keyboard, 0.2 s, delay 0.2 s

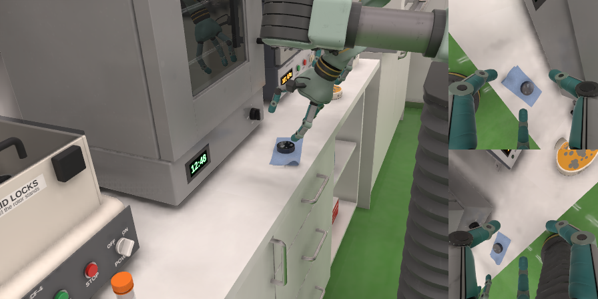R 281 422 1233, -41 90 14, 85 43 -31, 87, tips 0 -51 147, 44 25 147, -45 26 147. L 128 455 977, -48 85 22, -77 -52 36, 97, tips 0 56 147, 49 -28 147, -49 -28 147. Camera 582, -4 47 88, 100 9 0

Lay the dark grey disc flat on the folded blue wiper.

esc
